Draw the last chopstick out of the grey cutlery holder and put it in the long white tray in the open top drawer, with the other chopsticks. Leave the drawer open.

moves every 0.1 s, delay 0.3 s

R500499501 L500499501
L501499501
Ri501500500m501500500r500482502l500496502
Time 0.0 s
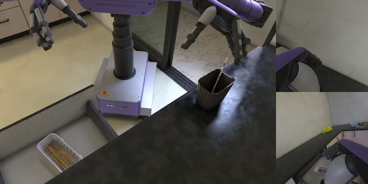C547 R425627459563562453446491416168t526482716i537682718m507683719r478684713l451681680e286626532 L574622422465546419410507543168t526518716i537318718m507317719r478316713l451319680e669644538

Ri503500500m502500500r501428488l503461511
Ri504500500m503500500r503398448l510407492
Rm503500500r504417408l513397443
Rr503465423l508438421
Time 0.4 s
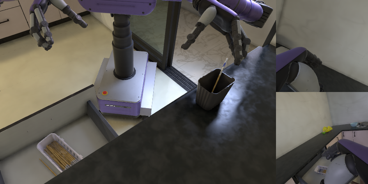C547 R425627459563562453446491416168t526482716i538682718m508683719r478670714l451676682e286626532 L575622422465546419410507543168t526518716i537318718m507317719r478316713l451319680e669645538

Rr501495462l502486441
Rl500501479
Rt500501500i501498501m500499500r501501497l501502491
R505499500499499501500t500509502i501488501m500491500 L502499501
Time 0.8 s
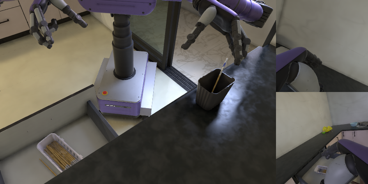C547 R425627459563562453446491416168t526481716i541682718m511683719r482570621l463565619e286626532 L575622422465546419410507543168t526518716i537318718m507317719r478316713l451319680e669645538

R512499498498498502500t500514502i500486501m500488500 L505499500
R520500496498497502500t500513501i500489500m500488500 L511499498
R526500494498497503500t500508500i500490499m500488500 L516499495
R530499492497496504500i500489500m500488500e521503478 L522498493
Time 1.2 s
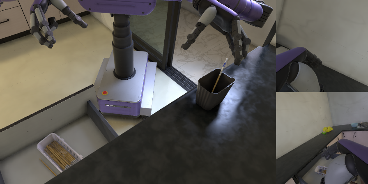C547 R425627459563562453447490416168t526483716i542677720m511680719r483571616l463568605e287626531 L575622422465546419410507543168t526518716i537318718m507317719r478316713l451319680e669644538

R533498491496495504500i500489500m500488500e521503479 L528498492
R533498489497495503500t500503498i500488500m500488500e522506480 L534498491
R533498489497495502500t500510500i500489500m500488500e521506482 L537498489
R533498488497495502500t500512500i500488500m500488500e521505483 L541498488
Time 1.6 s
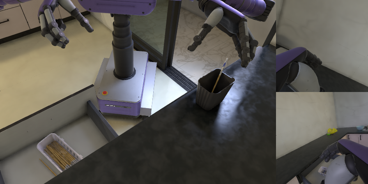C547 R437627455562564455453484413135t526498719i541658719m511661719r483571616l463568604e295626523 L582622419464546419410507543168t526519716i537318718m507317719r478316713l451319680e673640546

R533498488496496502500t500511500i500488500m500488500e521505483 L545498488
R532497488496496502500t500511500i500488500m500488500 L547498488
R532496488497495502500t500511500i500488500m500488500 L548497487
R532497488497495501500t500511500i500488500m500488500 L548497487
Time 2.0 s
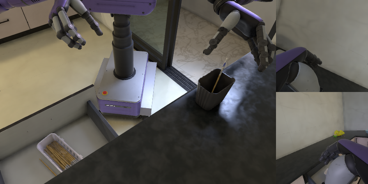C547 R452627450562566457461479410109t526509718i541643720m511645719r483571616l463568604e305624514 L597623413463546419411507545168t526519716i537318718m507317719r478316713l451319680e680622565

R532497487497495501500t500511500i500488500m500488500e520507488 L549497486
R532497487497496500500t500511500i500488500m500488500e518505489 L547498486
R532496487497496500500t500511500i500487500m500488500e519505489 L545498486
R532496488497495500500t500511500i500494500m500488500e519508490 L543499486
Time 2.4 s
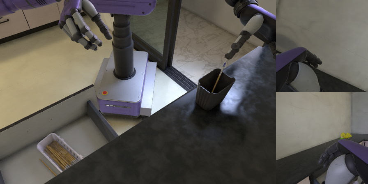C547 R464626445562567459468475409083t526521718i541628720m511631719r483571616l463568604e316623506 L614622407463546420411506545168t526519716i537318718m507317719r478316713l451319680e680601582

R531496487496495501500t500512500i500495500m500495500e520509490 L541499487
R531496487496496500500t500512500m500496500e518506491 L537498488
R531497487497496500500t500512500 L534499490
R532496486497495499500t500501500i500498500 L530499491
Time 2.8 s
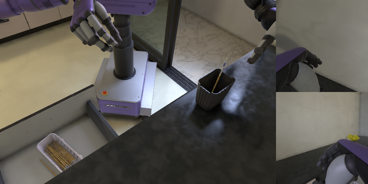C547 R480625438563568463476471407051t526537718i541614720m511613719r483571616l463568604e325622501 L635622399462546420411506545168t526519716i537318718m507317719r478316713l451319680e679595588

R531497487497495500500t500507498i499495498m500496498r500500497l500500498 L524500493
R531497487497495499500t500505500i500499500m501500500r499500500l501500500e517507493 L518499494
R531496487497495499500t500506499i500499499m500498499r500500499l500500499 L513499497
R531497487497495499500t500509498i500497499m500496499r500501496l500501496 L508499499
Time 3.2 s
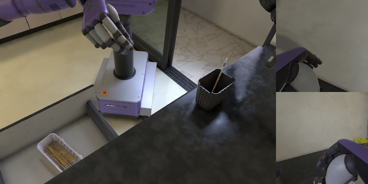C547 R492625433564568465483468407037t527548718i541611720m511611719r483571616l463568604e335620497 L648622395463547420411506545168t526519716i537318718m507317719r478316713l451319680e679593588

R531496488497495499500t499500500i500502500m500501500r500500501l500500501
R531496487497496498500m500503501e519510494
R531496487496496498500l501500503e521509494
R532497488496495498500t500499501e522510494
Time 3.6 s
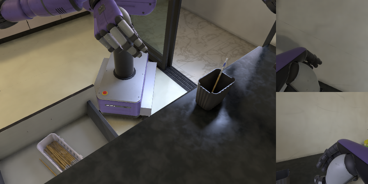C547 R508624426566569470493466406024t527557716i541607718m511607718r483571612l462569601e345619493 L654622392464547419410507544168t526519716i537318718m507317719r478316713l451319680e679594588

R531498488497495498500e520511495
R531497488497495498500e522511495
R531496489497495498500e521511496
R531498489496495497500e522512496
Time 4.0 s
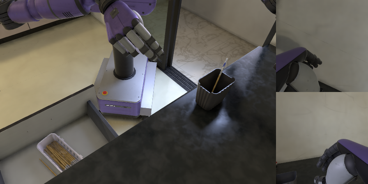C547 R522624421568569474502463407032t526553718i541611719m511611719r483571616l463569604e354619491 L654623392465546419410507543168t526519716i537318718m507317719r478316713l451319680e679595587

R532498489496495497500e523512496
R532501491497495497500e525514496
R532500491497494497500e524514497
R532500492496494496500e523514498
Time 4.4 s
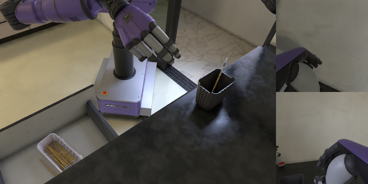C547 R534623416570568478510461408032t526553718i541611719m511611719r483571616l463569604e364618489 L654622392465546419410507543168t526519716i537318718m507317719r478316713l451319680e679595587

R532501493496494496500e522508499
R532503494496494496500e520497500
R532504496496493495500e521487500
R531505498496493495500e521492501
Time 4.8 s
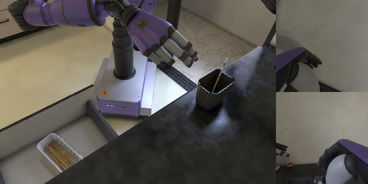C547 R551624412573567486521458412032t526553718i541611719m511611719r483571616l463569604e375618488 L654622392465546419410507543168t526519716i537318718m507317719r478316713l451319680e679595587

R530507501496493495500e524505500
R527508504496493495500e522512500
R522509507496494495500e519518499
R516507508497495496500e515519499
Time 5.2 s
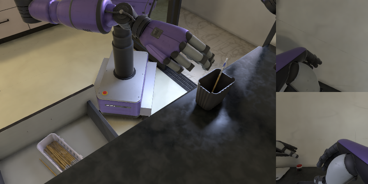C547 R564626411577563493530454416032t526553718i541611719m511611719r483571616l463569604e384609488 L654623392465546419410507543168t526519716i537318718m507317719r478316713l451319680e679595587

R511507508498496497500e512517499 L499498502
R507504506499498497500e509513499
R504503504e506508500
R501501503500500498500
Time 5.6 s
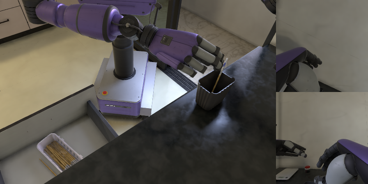C547 R574630413581559500537449423032t526553718i541611719m511611719r483571616l463569604e392610489 L654622392465546419410507543168t526519716i537318718m507317719r478316713l451319680e679595587

hold
hold
hold
hold
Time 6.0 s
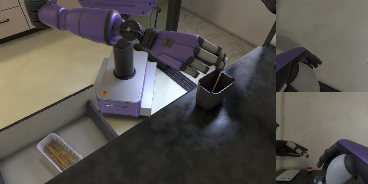C547 R577631415582557501538447424032t526553718i541611719m511611719r483571616l463569604e393614488 L654622392464546419410507543168t526519716i537318718m507317719r478316713l451319680e679595587

hold
L500498502
R501501506 L499497503
hold
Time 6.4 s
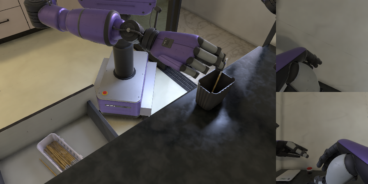C547 R576631414582557501538447424032t526553718i541611719m511611719r483571616l463569604e393615488 L654622392465546419410507543168t526519716i537318718m507317719r478316713l451319680e679595587

hold
L500499502
hold
Rt500502499i500499500m500498500
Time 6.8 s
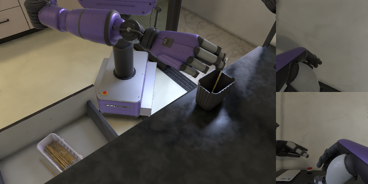C547 R577631415583556501537447424032t526553718i541611719m511611719r483571616l463569604e393616488 L654622393465546419410507543168t526519716i537318718m507317719r478316713l451319680e679594588

R502504511t500504499i500501500m500499500r500500499l500500499
R505508520t500501500i500500501m500499500r500499500l500499500
R510512527t500501500i500501500r500500499
R513513530t501505499i500497499m500497499r500500496l501500497
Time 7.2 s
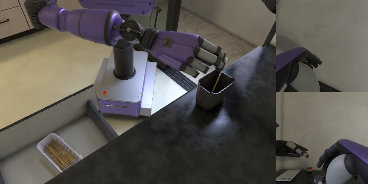C547 R577631415583556501538446424030t526554717i541611719m511610719r483571616l463569604e393616488 L654622393464546419410507543168t526519716i537318718m507317719r478316713l451319680e679594588

R517514532t501500500i500499500m501500500r500501500l501500500e510523501
R520514531t500502500i500498500m500499500r500500499l501501499e510511502
R523515528t500497501m500501501r500500502l500500502e515503502
R526514525i500499500e520505503
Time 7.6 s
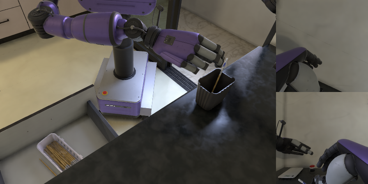C547 R580636425582557500537447424025t527558717i541610719m511608719r483570613l463568602e393628488 L654622393464546419410507543168t526519716i537318718m507317719r478316713l451319680e679594588

R525514517e523507503
R521514507501500500500e521509504
R514512500e516508503
R509509497e512506503
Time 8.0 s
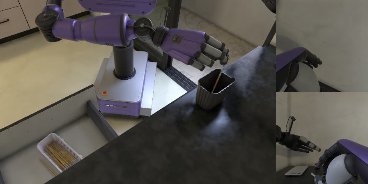C547 R590642436582557501538447424027t527556718i541609719m511609719r483570615l463568604e399634489 L654622393465546419410507543168t526519716i537318718m507317719r478316713l451319680e679594588

R504506497e507504502
R501502497e504503501
R500501500e502503501
R500500501e501503501
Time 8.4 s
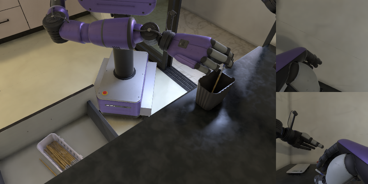C547 R596647435582557502538447424027t527555718i541609719m511609719r483570615l463568604e406637491 L654622393465546419410507543168t526519716i537318718m507317719r478316713l451319680e679594588

Re502500500
hold
Rt500502500i500498500m500497500
R501499500t500505500i500496500m500495500
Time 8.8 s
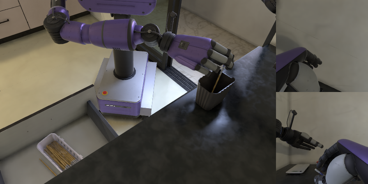C547 R596648434583556501537447424027t527555718i541609719m511609719r483570615l463568604e407638491 L654622393465546419410507543168t526519716i537318718m507317719r478316713l451319680e679594588

R501500500i500496500m500494500
R501500500t500505500i500496500m500494500
Rt499504500i500496500m500494500
Rt499504500i500496500m500494500
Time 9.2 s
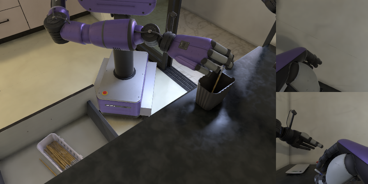C547 R596648434583556501537447424021t527559718i541606719m511605720r483570615l463568604e407638491 L654622393465546419410507543168t526519716i537318718m507317719r478316713l451319680e679594588

Rt500504500i500495500m500494500
Rt500504500i500495500m500494500
Rt500505500i500495500m500499499
Rt500499500i500495500
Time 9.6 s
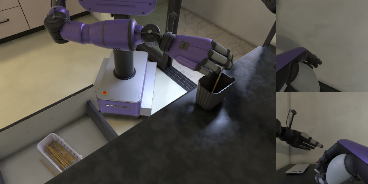C547 R597648434583556501537447424009t526564718i541601719m511597720r483570615l463568604e407637491 L654622393465546419410507543168t526519716i537318718m507317719r478316713l451319680e679594588

Ri500495500
Rt500506498i500499499m500496499l501500499
Rt501512497i499499499m500494499r500501496l501501496
Rt501515496i499498498m499493498r500500495l501501495
